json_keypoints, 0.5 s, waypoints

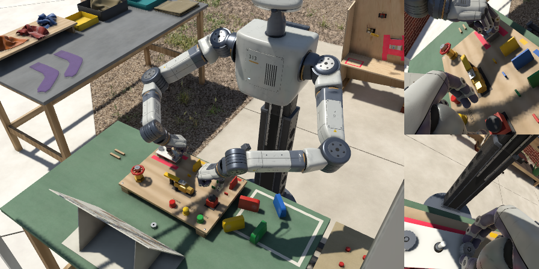R 437 -224 924, 0 0 -100, -93 36 0, 14, tips 15 33 124, 24 62 125, 7 62 125, -10 40 63, -21 39 57. L 551 30 992, 0 -1 -100, 0 100 -1, 41, tips 15 -19 124, 24 -75 126, 7 -74 125, -10 -40 66, -22 -39 60. Base. Camera 1294 532 2013, -61 -44 -65, -57 82 -3
{"right": {"points": [436.8, -223.7, 1044.1, 453.2, -230.3, 924.2, 421.1, -218.0, 924.1], "thumb": [15.0, 32.6, 124.3], "index": [24.1, 62.3, 125.3], "middle": [6.6, 61.5, 125.1], "ring": [-9.7, 40.4, 63.0], "little": [-21.1, 39.5, 56.6]}, "left": {"points": [550.6, 31.3, 1111.7, 550.5, 60.8, 991.5, 550.5, 0.0, 992.0], "thumb": [15.2, -18.8, 124.5], "index": [23.6, -74.6, 125.5], "middle": [6.5, -74.4, 125.4], "ring": [-10.1, -40.3, 65.8], "little": [-21.6, -38.7, 59.9]}, "base": [0.0, 0.0, 0.000]}

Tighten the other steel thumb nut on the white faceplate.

{"right": {"points": [435.0, -224.9, 1042.0, 438.7, -234.6, 922.1, 432.0, -215.8, 922.0], "thumb": [16.2, 47.3, 119.7], "index": [22.5, 54.9, 123.4], "middle": [5.9, 54.1, 122.3], "ring": [-9.6, 40.4, 58.5], "little": [-20.9, 39.9, 53.5]}, "left": {"points": [550.7, 31.0, 1111.7, 550.6, 60.5, 991.5, 550.7, -0.3, 992.0], "thumb": [15.3, -18.5, 124.5], "index": [23.5, -74.6, 125.5], "middle": [6.5, -74.5, 125.4], "ring": [-10.1, -40.4, 65.6], "little": [-21.4, -38.7, 59.9]}}
